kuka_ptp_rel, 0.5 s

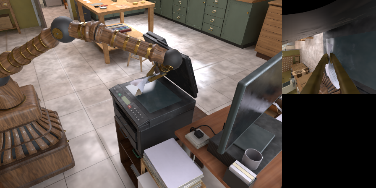R joints 44 57 49 36 103 -50, 871 -580 946, 8 72 -69, 11 -70 -71, 2. Camera 311 -1480 1585, 38 71 -59, 87 -49 -3

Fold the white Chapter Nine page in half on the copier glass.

PTP_REL {A1 0.79, A2 4.03, A3 -7.15, A4 -0.39, A5 1.77, A6 1.06}
GRIP(0.0)
